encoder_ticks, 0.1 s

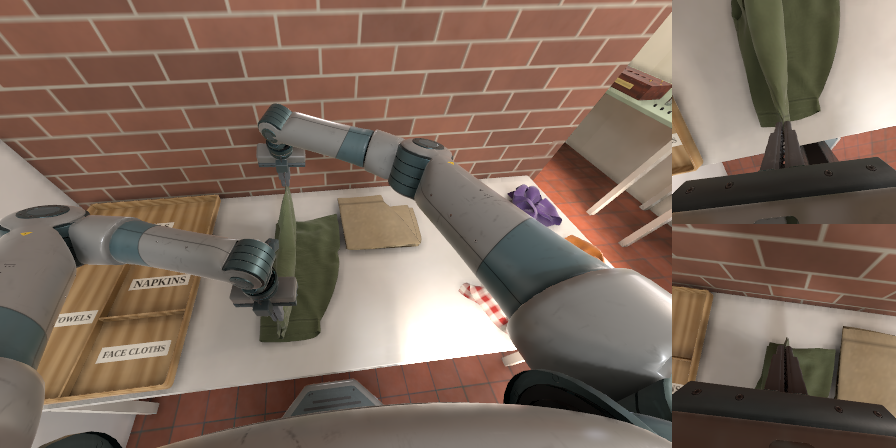R joints 77 1 -80 63 59 -79 62, 767 89 1029, 32 8 -94, 1 -100 -8, 2. L joints 71 33 -102 137 62 -87 102, 359 116 939, -1 0 -100, -8 -100 0, 3. Torso joints 848. Base. Head -7 51. Camera 133 -7 1568, 63 -7 -78, -11 -99 0
2921,2056,1137,2768,2725,1147,2757,2,2851,2420,887,3607,2758,1056,3207,3,848,0,0,2048,1974,2624

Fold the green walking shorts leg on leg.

2898,2125,1147,2816,2756,1188,2733,1,2836,2386,884,3584,2745,1054,3220,3,847,0,0,2048,1974,2624
